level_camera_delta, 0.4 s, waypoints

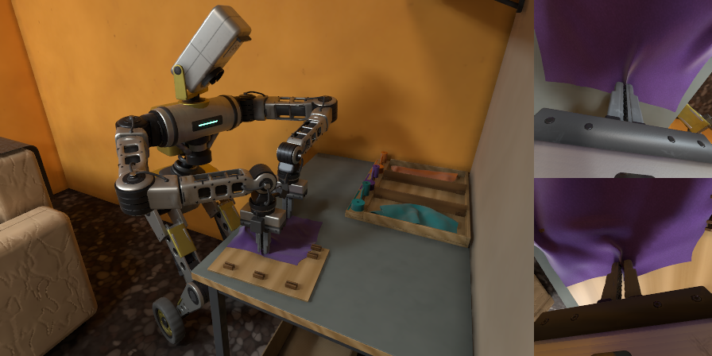R -14 559 717, 0 100 0, 92 0 -40, 6. L 63 566 903, 0 100 0, -91 0 41, 3. Base. Camera 1321, 0 44 90, 100 1 0

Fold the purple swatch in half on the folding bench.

R489460505503500505499 L491457507503500504502 B500500500
